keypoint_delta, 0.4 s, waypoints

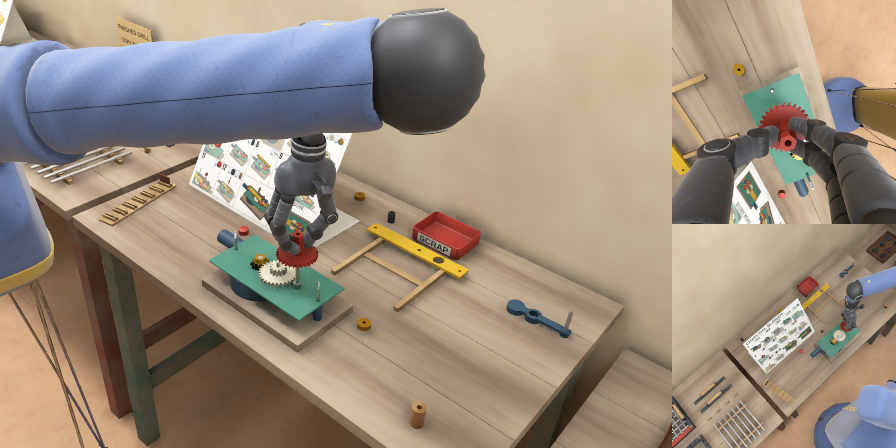R -41 711 998, -7 100 -2, -92 -7 -40, 10, tips 0 -17 176, 15 15 178, -15 16 177. Base. Camera 889, 2 56 83, 100 -4 0

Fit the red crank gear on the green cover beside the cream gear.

R501506500492499496509500503t500511495i500491497m500492497 B500500500
